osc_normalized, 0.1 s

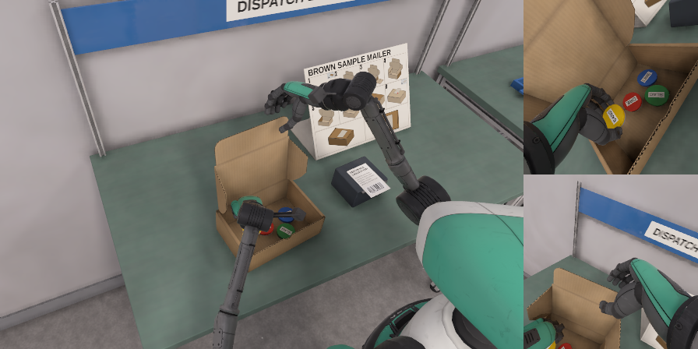R 605 -71 1214, 22 37 -90, 97 2 25, 42, tips 15 18 124, 21 75 125, 4 75 125, -13 76 122, -28 78 109. L 521 36 950, 2 0 -100, -89 45 -2, 46, tips 15 -17 124, 21 -78 125, 4 -78 125, -13 -72 122, -28 -74 110. Base. Camera 31 397 1834, 53 -41 -74, -55 -84 7

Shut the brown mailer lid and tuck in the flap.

[0.042, 0.007, 0.001, 0.000, 0.000, 0.000, 0.12, 0.000, 0.000, 0.000, 0.000, 0.000, 0.000, 0.000, 0.000, 0.000, 0.000, 0.000, 0.000, 0.000, 0.000, 0.000, 0.003, 0.006, -0.053, 0.000, 0.000, 0.000, 0.36, 0.000, 0.000, 0.000, 0.000, 0.000, 0.000, 0.000, 0.000, 0.000, 0.000, 0.000, 0.000, 0.000, 0.000, 0.000, 0.000, 0.000, 0.000]
